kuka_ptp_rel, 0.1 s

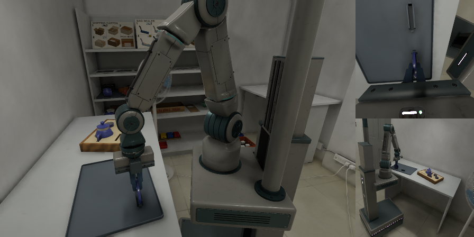R joints -48 12 -16 136 7 32 92, 338 189 845, 0 0 -100, -90 -43 0, 7. Torso joints 430. Base. Camera 164 628 1244, 9 -93 -36, -100 -9 -1

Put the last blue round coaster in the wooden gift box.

PTP_REL {A1 -0.03, A2 -1.51, A3 -0.33, A4 -0.76, A5 -0.90, A6 2.25, A7 0.48}
GRIP(0.0)
